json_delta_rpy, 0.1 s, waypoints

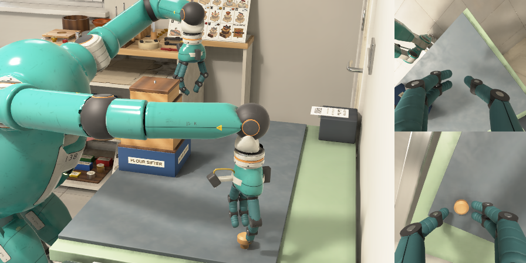R 683 -342 59, 0 -1 -100, -50 87 0, 41, tips 0 -30 145, 12 28 147, -12 29 147. L 394 307 133, 0 0 -100, 72 70 0, 21, tips 0 16 146, 12 -23 146, -12 -22 146. Base. Camera 832 -1354 688, -23 90 -38, 97 25 1

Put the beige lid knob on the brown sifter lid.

{"right": {"position": {"x": 1.1, "y": 0.9, "z": -21.2}, "thumb": {"thumb_x": 0.0, "thumb_y": -0.6, "thumb_z": -0.1}, "index": {"index_x": 0.0, "index_y": 0.4, "index_z": 0.1}, "middle": {"middle_x": 0.0, "middle_y": 0.4, "middle_z": 0.1}}, "left": {"position": {"x": 0.3, "y": -0.6, "z": -0.1}, "grip": 0.16, "thumb": {"thumb_x": 0.0, "thumb_y": -0.7, "thumb_z": -0.7}, "index": {"index_x": 0.0, "index_y": 0.3, "index_z": -0.1}, "middle": {"middle_x": 0.0, "middle_y": 0.3, "middle_z": -0.1}}, "base": {"forward": -0.1, "left": 0.0, "turn_left": 0.0}}
